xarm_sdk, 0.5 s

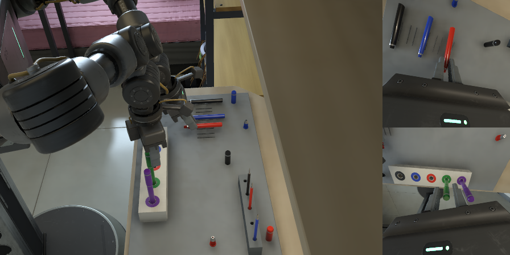R 417 -305 1049, 0 1 -100, 10 -99 -1, 30. L 546 -135 961, 39 -5 -92, -9 -100 2, 11. Base. Camera 382 -942 1742, 14 70 -70, 97 -24 -4
right.set_servo_cartesian([417.3, -304.6, 1048.5, -179.7, -0.2, 5.9])
right.set_gripper_position(234)
left.set_servo_cartesian([546.4, -135.3, 961.4, 178.6, -23.3, -4.4])
left.set_gripper_position(87)
base.move(0.0, 0.0, 0.0)

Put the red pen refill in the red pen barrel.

right.set_servo_cartesian([539.2, -333.2, 1057.4, -179.8, -0.3, 42.2])
right.set_gripper_position(172)
left.set_servo_cartesian([487.6, -128.0, 1029.4, 178.6, 5.9, 32.8])
left.set_gripper_position(0)
